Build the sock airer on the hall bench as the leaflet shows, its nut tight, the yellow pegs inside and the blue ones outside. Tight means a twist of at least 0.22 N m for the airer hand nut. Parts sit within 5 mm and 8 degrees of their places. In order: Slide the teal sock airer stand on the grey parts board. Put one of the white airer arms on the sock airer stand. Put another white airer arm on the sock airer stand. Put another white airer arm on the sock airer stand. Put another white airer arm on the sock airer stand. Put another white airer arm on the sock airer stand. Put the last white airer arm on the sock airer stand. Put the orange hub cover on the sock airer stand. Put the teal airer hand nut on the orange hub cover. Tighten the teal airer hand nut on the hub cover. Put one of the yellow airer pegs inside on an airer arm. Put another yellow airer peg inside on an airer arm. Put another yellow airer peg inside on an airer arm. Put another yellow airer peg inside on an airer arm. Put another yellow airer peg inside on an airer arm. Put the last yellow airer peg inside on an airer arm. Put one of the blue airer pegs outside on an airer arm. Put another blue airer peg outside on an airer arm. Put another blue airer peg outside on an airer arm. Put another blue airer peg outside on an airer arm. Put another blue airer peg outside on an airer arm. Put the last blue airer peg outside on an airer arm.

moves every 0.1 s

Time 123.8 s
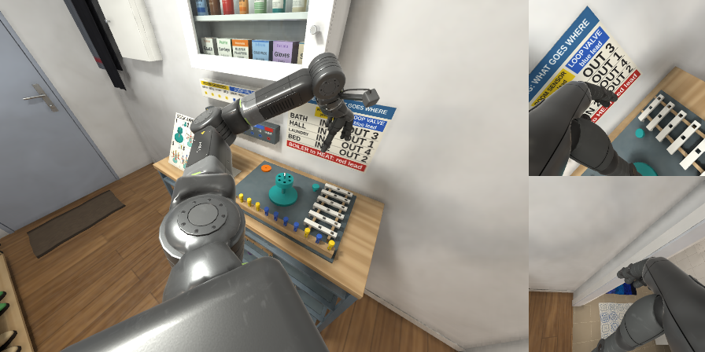C540 R643509245500600500591500542096t515488623i521606624m504606625r487607622l472604602e595510179 L554574374500600500424500435096t515512623i523394624m506394625r490460566l479461560e466556361 E565540

L436565545500491500500
L437566544500491500500e435491474
L442566542500491500500e452488475
L451564536500492500500e468489481
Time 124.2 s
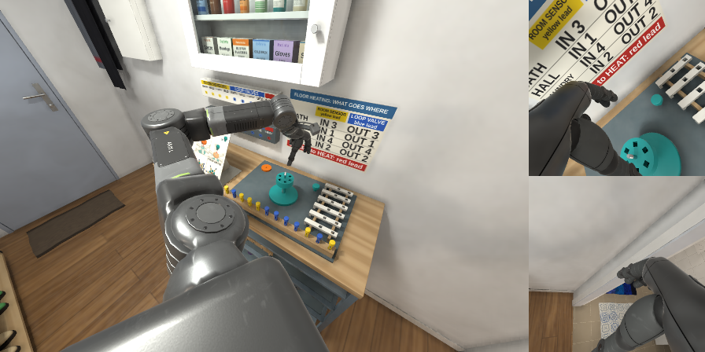C540 R643508245500600500591500542096t515488623i521606624m504606625r487607622l472604602e596510180 L532600392500600499433499426096t515512623i523394624m506394625r490460566l479461560e441552352 E565540

L465560525501495500500e483491489
L480550514501497500500
R501500498500500501500 L492532505
L498515500
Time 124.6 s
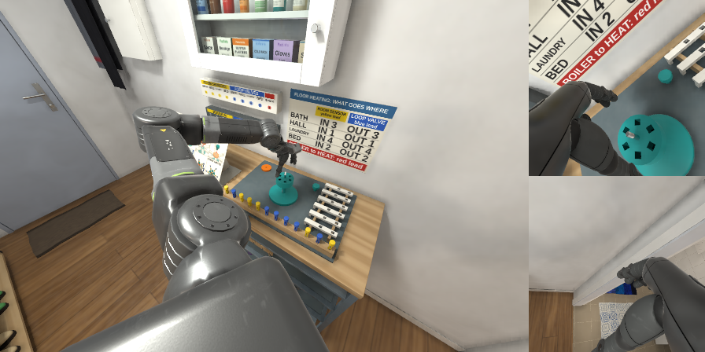C540 R643508245500600500591500542096t515488623i521606624m504606625r487607622l472604602e596510180 L524617397500600500435500424096t515512623i523394624m506394625r490460566l479461560e437550349 E565540

L501504498
hold
L500499499
R500499499
hold
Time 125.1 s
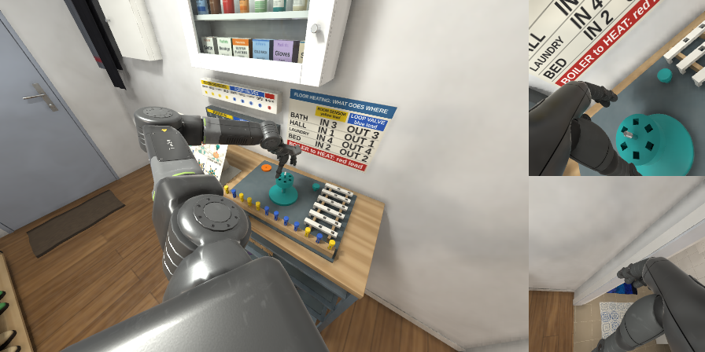C540 R643508245499600500591501542096t515488623i521606624m504606625r487607622l472604602e596510180 L524618397500600500435500424096t515512623i523394624m506394625r490460566l479461560e437550349 E565540

hold
hold
L500498498
L501497497
hold
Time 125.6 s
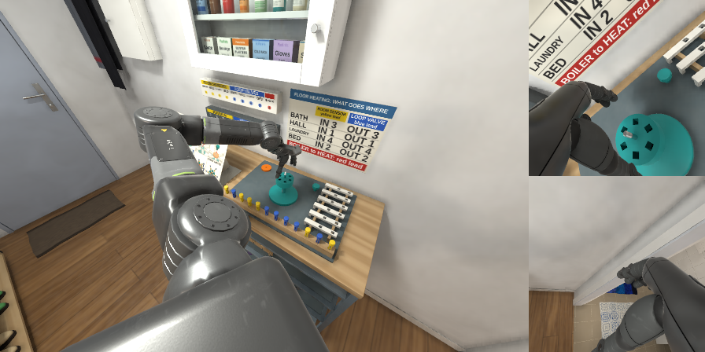C540 R643508245499600500591500542096t515488623i521606624m504606625r487607622l472604602e595510180 L524617397500600500435500424096t515512623i523394624m506394625r490460566l479461560e437550349 E565540

hold
hold
L500502499
L500507499
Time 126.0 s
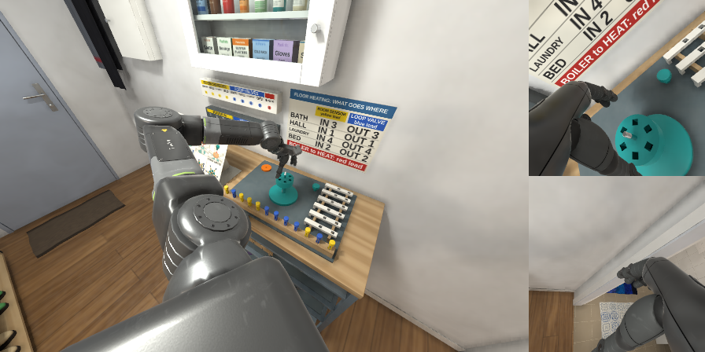C540 R643508245499600500591500542096t515488623i521606624m504606625r487607622l472604602e596510180 L524618397500600500435500424096t515512623i523394624m506394625r490460566l479461560e437550349 E565540

L499517500
L500525500
L500531499
L500531499
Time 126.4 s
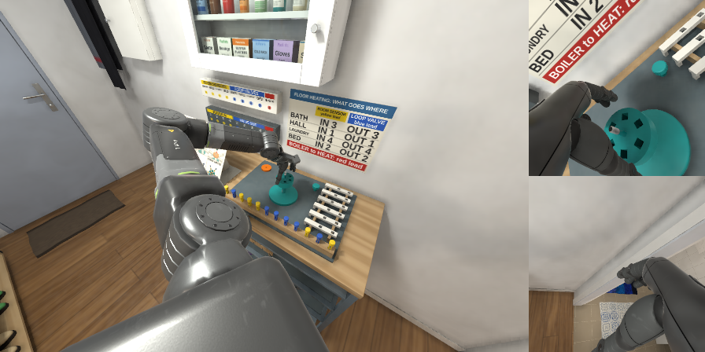C540 R643508245499600500591500542096t515488623i521606624m504606625r487607622l472604602e596510180 L524628397500600500435500424096t515512623i523394624m506394625r490460566l479461560e439551351 E565540

L500523499
L500514499
hold
L499501499
